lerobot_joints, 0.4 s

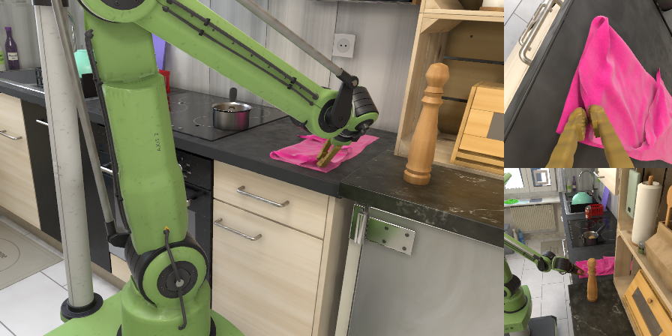R joints 25 -8 119 43 76 18, 565 -62 928, 49 49 -72, 56 46 69, 3. Torso joints 17. Camera -431 -527 1312, 76 54 -36, 59 -81 5
{"j1.pos": 25.5, "j2.pos": -8.0, "j3.pos": 118.6, "j4.pos": 42.7, "j5.pos": 76.0, "j6.pos": 17.9, "grip.pos": 3, "t1.pos": 17.3}

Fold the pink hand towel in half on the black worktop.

{"j1.pos": 26.5, "j2.pos": -8.3, "j3.pos": 118.6, "j4.pos": 42.9, "j5.pos": 76.7, "j6.pos": 17.1, "grip.pos": 5, "t1.pos": 17.3}
